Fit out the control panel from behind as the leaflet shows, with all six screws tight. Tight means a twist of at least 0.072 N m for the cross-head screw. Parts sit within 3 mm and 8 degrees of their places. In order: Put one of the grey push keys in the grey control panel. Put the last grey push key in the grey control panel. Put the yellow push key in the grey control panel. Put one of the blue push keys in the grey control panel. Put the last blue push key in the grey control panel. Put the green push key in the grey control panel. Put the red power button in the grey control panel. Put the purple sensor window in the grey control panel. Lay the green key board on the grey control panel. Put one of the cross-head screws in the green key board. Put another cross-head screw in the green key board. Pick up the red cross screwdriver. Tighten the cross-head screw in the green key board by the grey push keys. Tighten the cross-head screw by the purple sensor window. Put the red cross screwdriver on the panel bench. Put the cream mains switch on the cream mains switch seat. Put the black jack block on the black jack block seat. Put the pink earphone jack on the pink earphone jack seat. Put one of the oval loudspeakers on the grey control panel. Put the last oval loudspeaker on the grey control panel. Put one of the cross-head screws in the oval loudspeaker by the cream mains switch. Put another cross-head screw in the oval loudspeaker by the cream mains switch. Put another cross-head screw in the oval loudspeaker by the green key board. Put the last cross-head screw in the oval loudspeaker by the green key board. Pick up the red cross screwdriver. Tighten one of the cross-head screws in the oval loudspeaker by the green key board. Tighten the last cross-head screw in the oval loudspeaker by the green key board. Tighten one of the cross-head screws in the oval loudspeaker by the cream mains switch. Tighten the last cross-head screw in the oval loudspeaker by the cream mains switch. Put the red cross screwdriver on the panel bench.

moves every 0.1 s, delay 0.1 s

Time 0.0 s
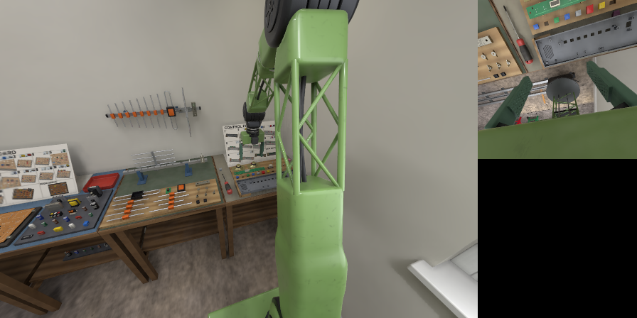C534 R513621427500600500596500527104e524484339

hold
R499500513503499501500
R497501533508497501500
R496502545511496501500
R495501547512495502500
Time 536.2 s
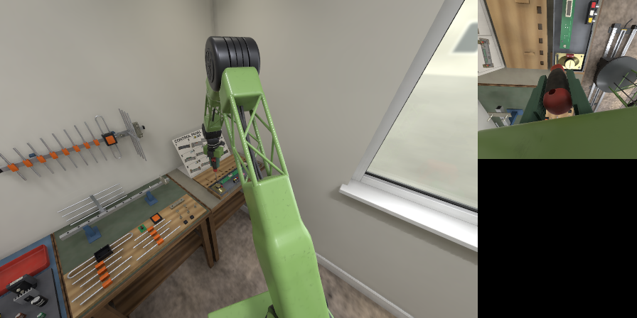C534 R459653446499600500591500457032e491508370

R500501500500508500500
R500501500500508500500
R500502500500507500500
R500501500500507500500
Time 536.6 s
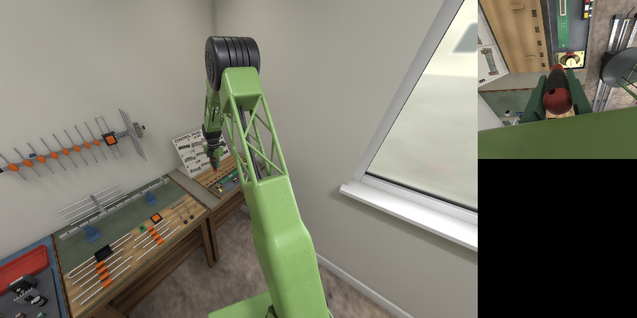C534 R459653446500600500585500448032e491508370

R500501500500508500500
R499501500500508500500
R499501500500508500500
R499502500500508500500
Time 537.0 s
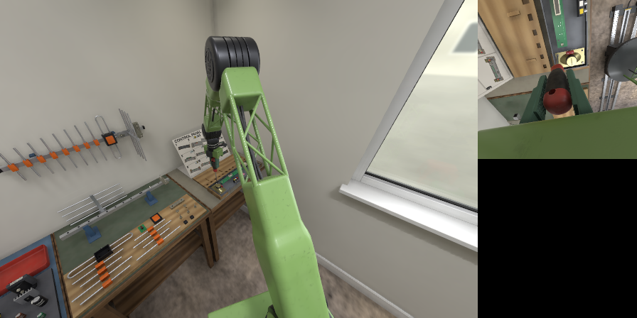C534 R459653445500600500579500438032e491508370

R501501500500508501500
R500501500500508501500
R499501501500508500500
R500501501500508500500
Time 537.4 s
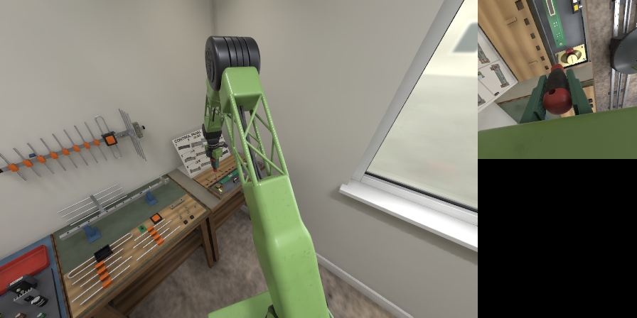C534 R459653446500600499569500428032e491508370

R501502501500508501500
R499501499501507500500
R499501499501507499500
R500501501500508500500
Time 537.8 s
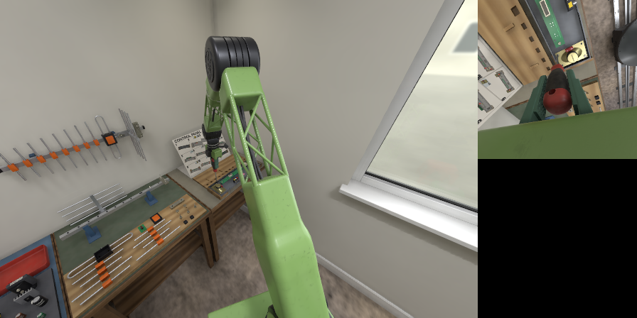C534 R459653445500600500560500420032e491508370

R501501502499508501500
R500501501500508500500
R500501500501508500500
R500501500501508500500
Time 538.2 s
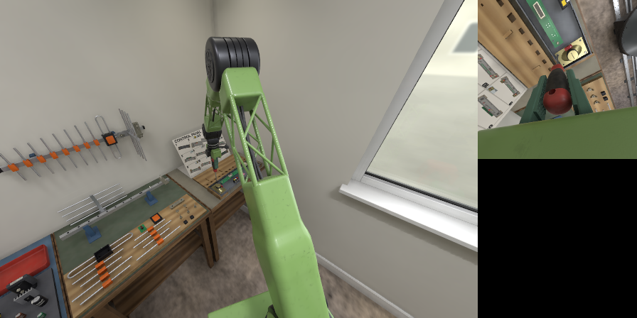C534 R459653445499600499550500413032e491509370

R500500500500498500500
hold
hold
hold
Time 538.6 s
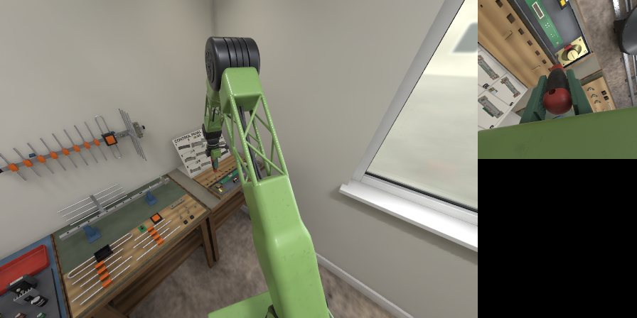C534 R459653445499600499551499414032e491509370

hold
hold
R500501501
hold
R500502500
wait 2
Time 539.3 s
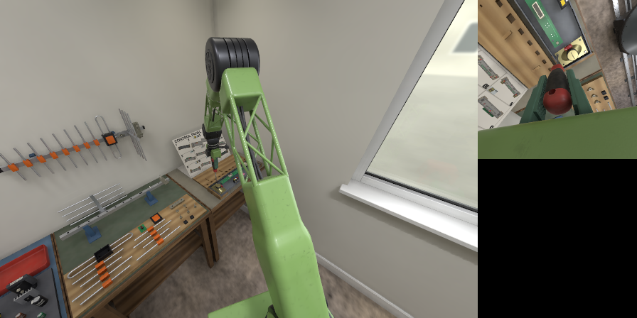C534 R459653445499600499551499414032e491509370

R500502501
hold
R500502500
hold
hold
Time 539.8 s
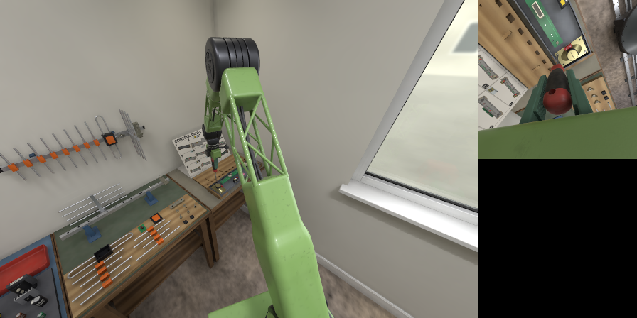C534 R459653445499600499551499414032e491509370

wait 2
R500503500
hold
R500504500
R500504500500502500500
R500504500500508500500
R501503500500514500500
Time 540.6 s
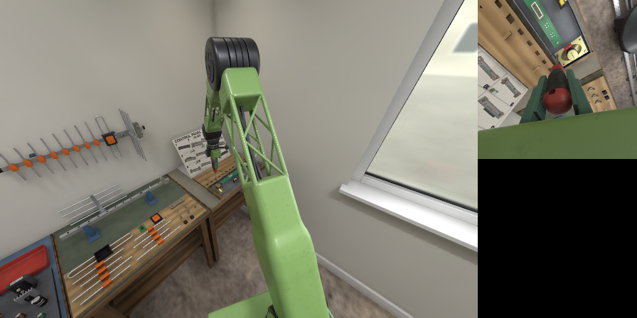C534 R459653445499600499548499413032e491509370

R501503501500517500500
R499504501500518499500
R499504501500518499500
R501504499501518500500
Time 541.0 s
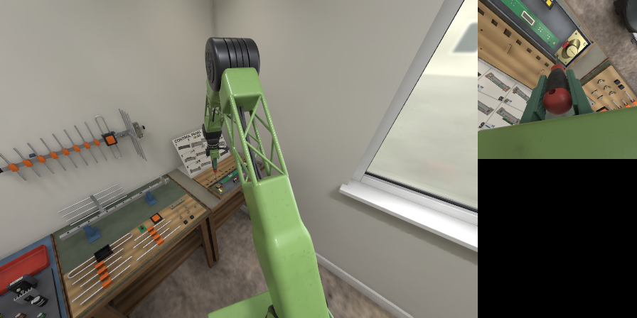C534 R459653446500600498521499402032e491509370

R500503499501518500500
R499504501500518499500
R499504501500517499500
R500504499501517500500
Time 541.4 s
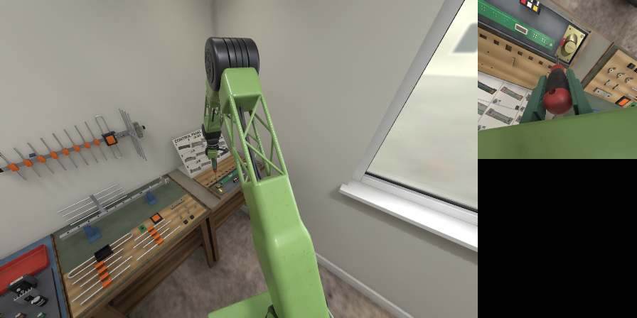C534 R459653445500600499498499400032e490509370

R500504499501518500500
R501504501500518500500
R500504501500518500500
R499503501500518499500
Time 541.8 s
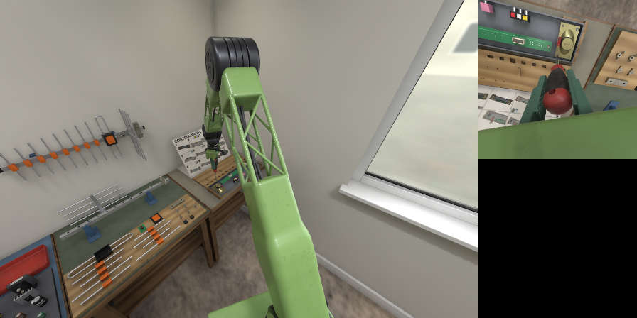C534 R459653445499600499468499405032e491509370

R500504499501518499500
R501502499501515500500
R500499499
R501498500500499500500
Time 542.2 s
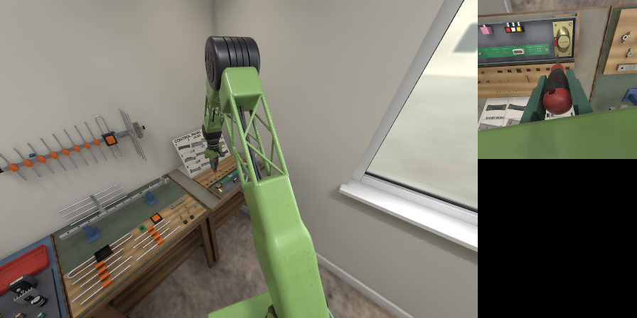C534 R459653445500600500450500414032e491508369

R501498500500496500500
R500499500500496500500
R499499500
hold
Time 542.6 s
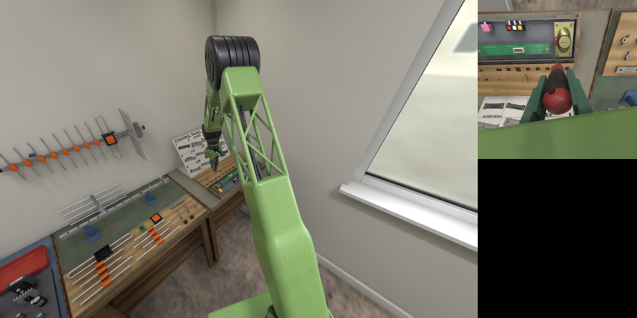C534 R459653445500600500454500411032e491508369

R500498500
R500498500
hold
R500499500
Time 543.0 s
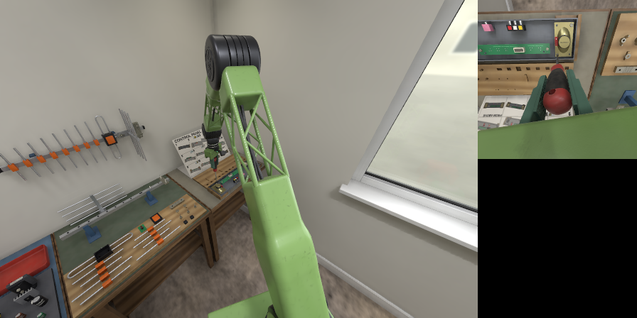C534 R459652445500600500454500411032e491508369

hold
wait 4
R499500500500500499500
R499500500500496499500
R500500500500482500500
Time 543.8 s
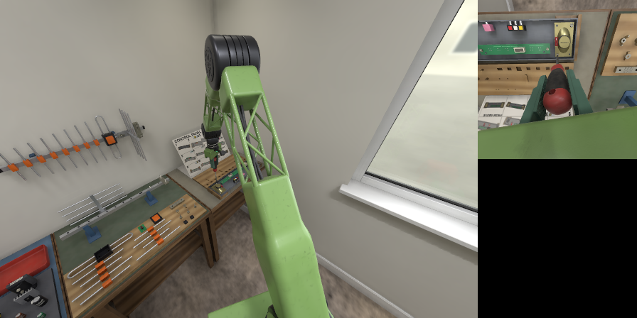C534 R459652445501600500456500410032e491508369

R500500500500467500500
R499500500500462500500
R499500499500461500500
R500499499500461500500
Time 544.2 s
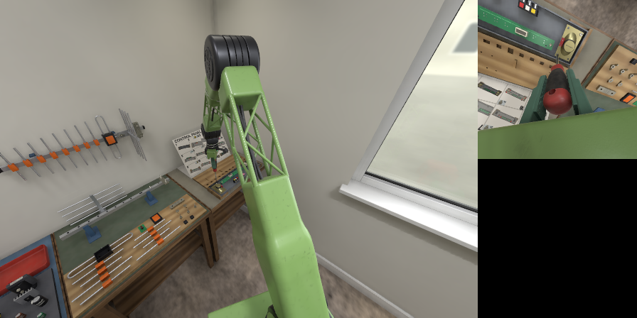C534 R459652445500600500502500400032e490508369

R500499500500461500500
R500500500500461500500
R500500499500461500500
R500500499500461500500
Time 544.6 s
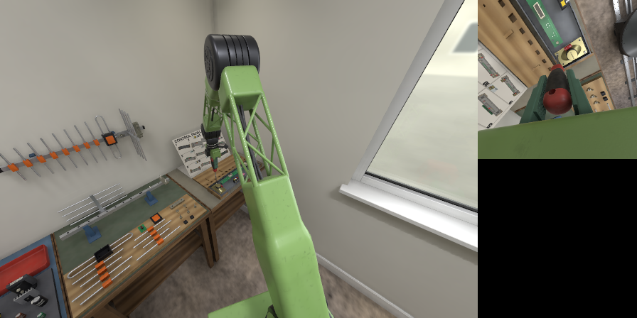C534 R459652445500600500559500419032e490507368

R500500501499461500500
R501500501499460500500
R500500500500460500500
R500499500500460500500
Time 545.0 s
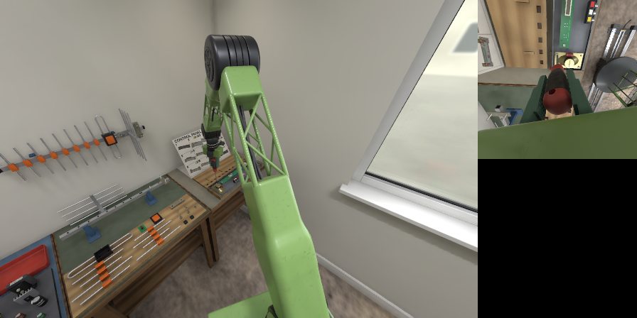C534 R459652445500600500597500475032e490508369

R500500500500460500500
R500500499500460500500
R500499499500460500500
R500500500500460500500
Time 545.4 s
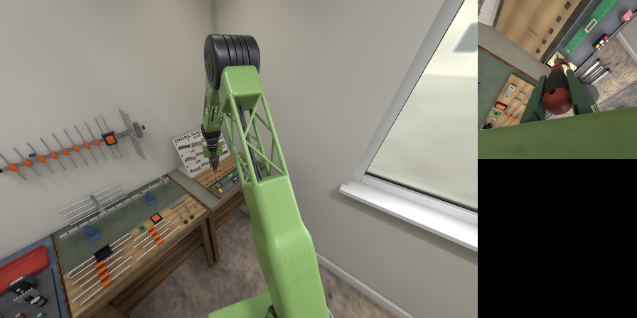C534 R459652445500600500593500536032e491507368

R501500500500460500500
R501500500500460500500
R500500500500460500500
R500500501499460500500
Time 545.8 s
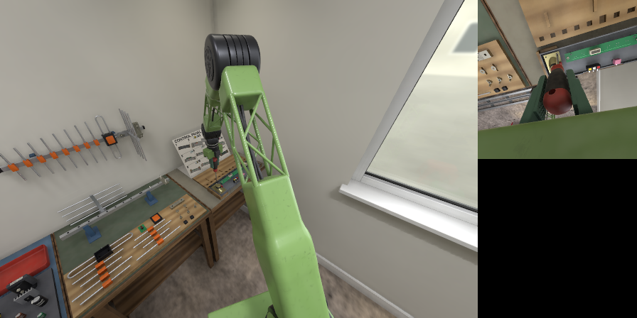C534 R459652445500600500561500579032e491507368

R500499500500460500500
R500499500500461500500
R500499500500461500500
R500500501500460500500
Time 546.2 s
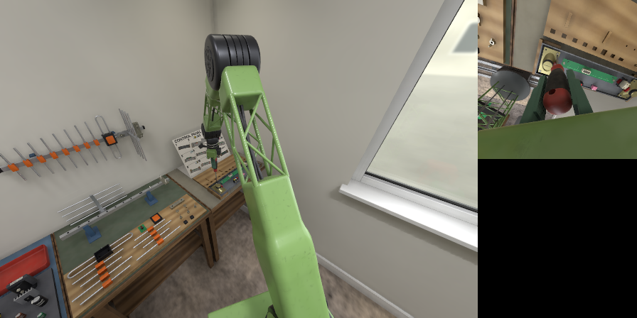C534 R459652445500600500496500600032e491507368

R500500500500460500500
R500500500500460500500
R500500500500460500500
R500500500500460500500
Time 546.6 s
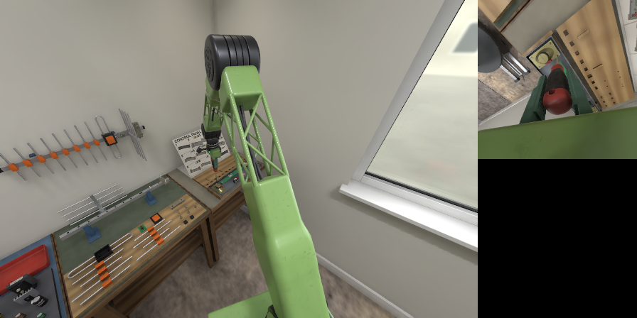C534 R459652445500600500439500579032e491508369

R499500500500460500500
R500500500500464500500
R500499500500479500500
R500499500500493500500
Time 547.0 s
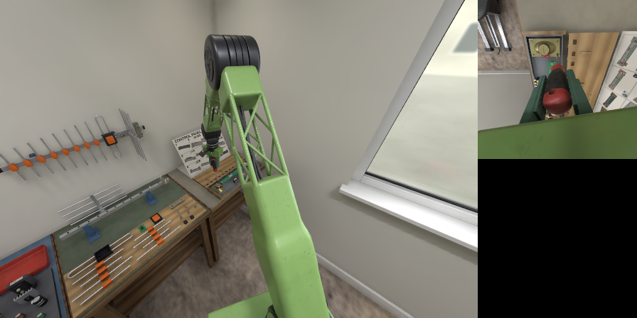C534 R459652445501600500409501541032e491508369

hold
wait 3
R500501500
R500502500
R500502500
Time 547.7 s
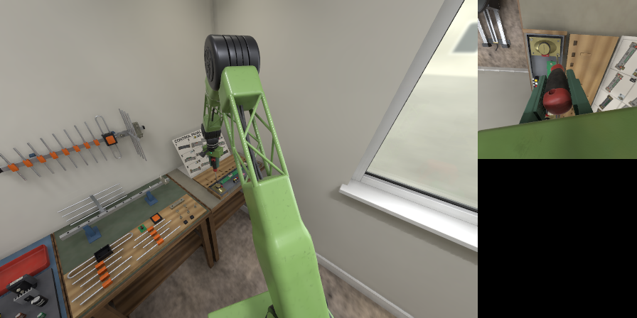C534 R459652445501600500408501540032e490508369

R500502500
R500502500
R500502500
R500502500
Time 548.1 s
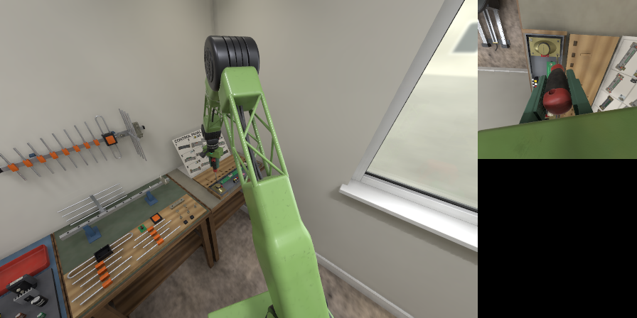C534 R459653445500600500408500540032e490508369

R500502500
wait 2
R500502500
hold
R500503500
hold
R501504500
R501504499500503500500
R501504499500513500500
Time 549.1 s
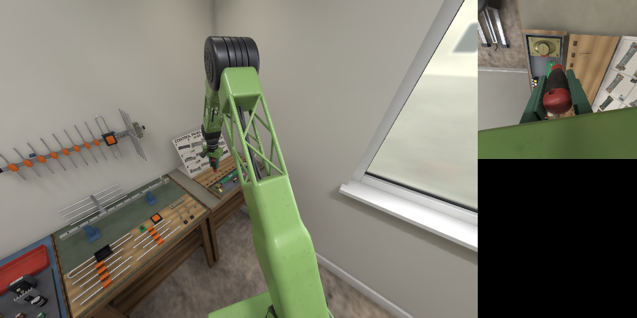C534 R459653445500600500408500540032e490508369

R500504499500523499500
R499504499500528499500
R499504501499529499500
R501503501499528500500
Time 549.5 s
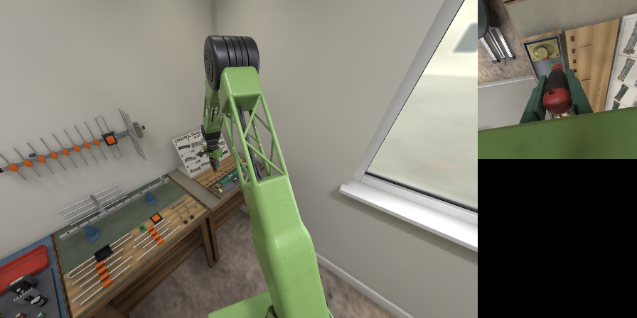C534 R459653445501600501428500569032e490508370

R500503500500528500500
R501503498501528500500
R501503499500528500500
R500504501499529500500
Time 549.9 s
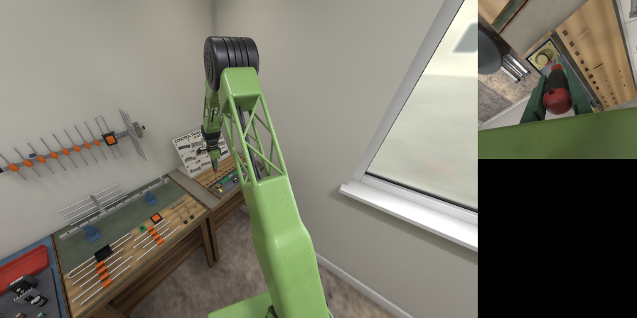C534 R459653445500600501463500593032e490508369

R499504501499529499500
R499504500500528499500
R500504500500528500500
R501503499500528501500
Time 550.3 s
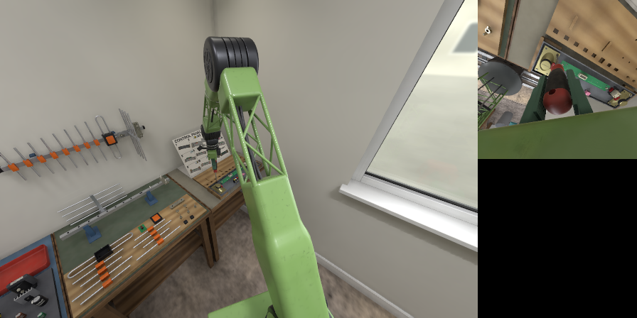C534 R459654445501600500506500600032e490509370

R500504500500528500500
R500504500500529500500
R500504500500529500500
R500504500500528500500
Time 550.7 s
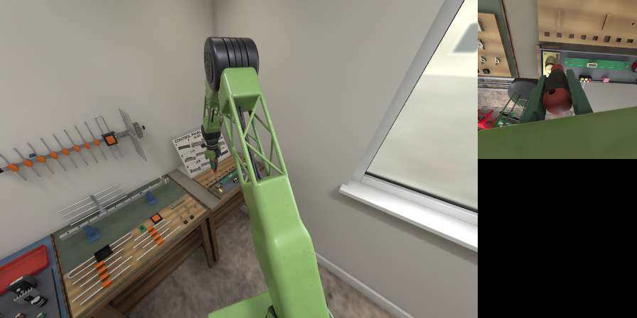C534 R459654445500600500548500588032e490508369

R500503499500528500500
R500504500500528500500
R500504500500528500500
R500504501499528500500
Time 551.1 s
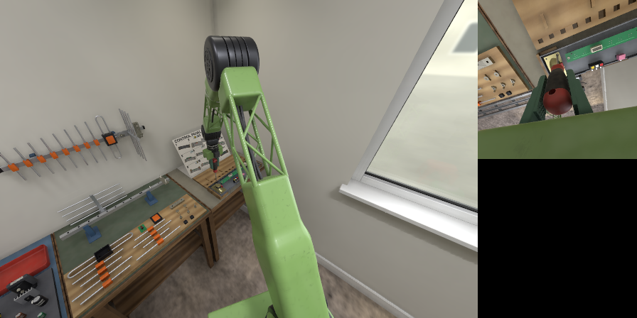C534 R459654445500600500577500564032e490508370

R500503499501529500500
R500503500500529500500
R500504500500528500500
R500504500500528500500
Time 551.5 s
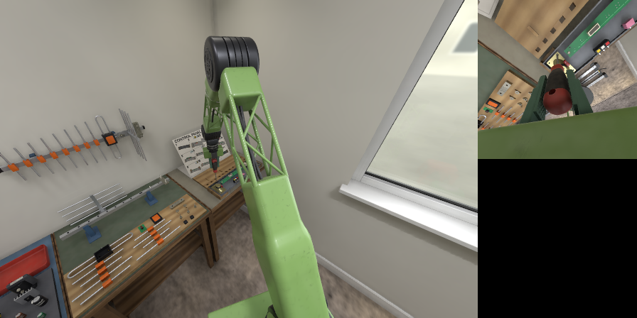C534 R459654445500600500598500520032e490508370

R500504500500528500500
R500504500500528500500
R500503500500529500500
R501504500500529500500
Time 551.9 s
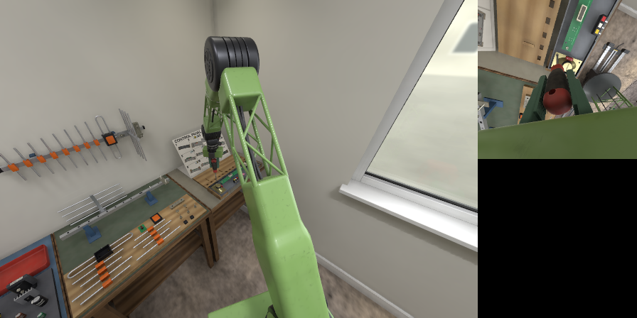C534 R459654445500600500597500477032e490508370

R501504500500528500500
R501504500500528500500
R499504500500528499500
R499503500500528499500
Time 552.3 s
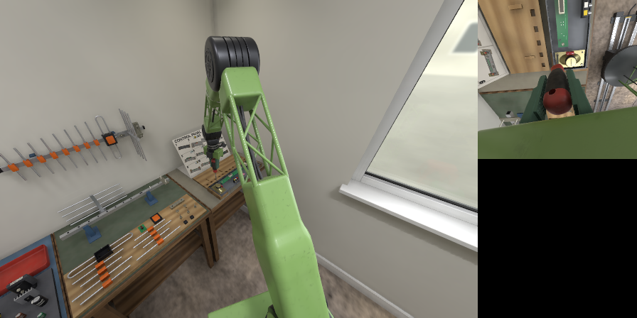C534 R459654445499600500579501438032e490508370

R501504500500528500500
R500504500500529500500
R501504500500529500500
R500504500500528499500
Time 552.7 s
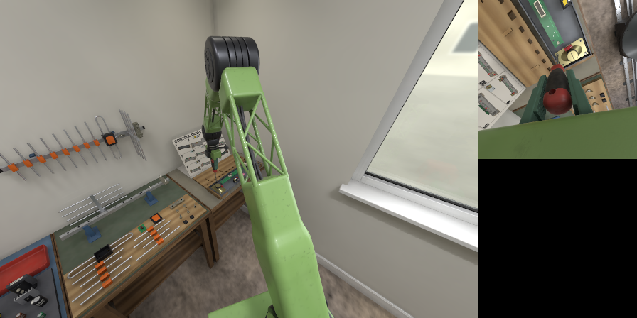C534 R459654445500600500545500411032e490508369

R501504500500528500500
R499503499500528499500
R499504500500528499500
R500504499500528500500
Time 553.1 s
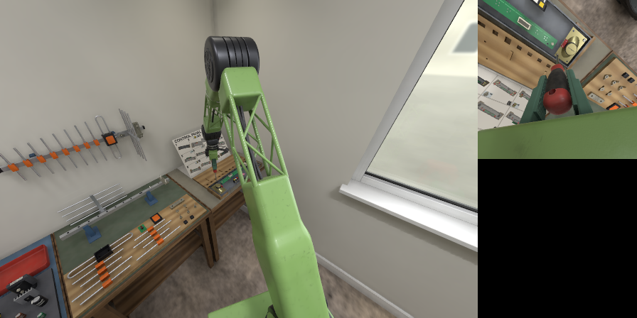C534 R459654445500600501504501400032e490508369

R502504499500529501500
R500504499500529500500
R499502501499525499500
R500500501
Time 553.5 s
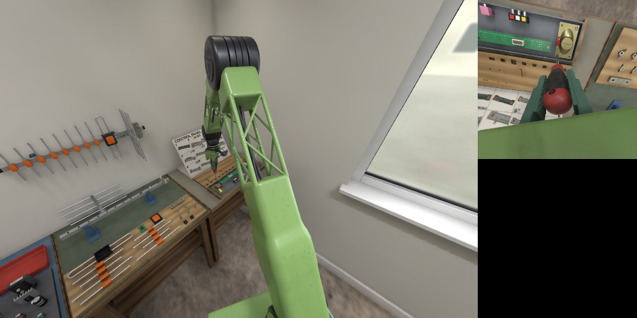C534 R459654445501600501461501408032e490508369

R501499500500501501500
R500499500500496500500
R499499500500496499500
R499499500
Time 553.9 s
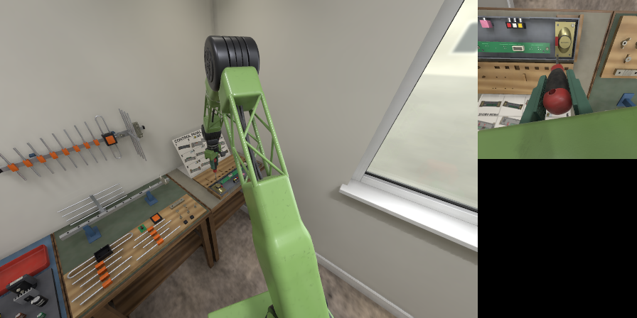C534 R459653445500600500459500409032e490508369

R500498499
R500497500
hold
R500499500
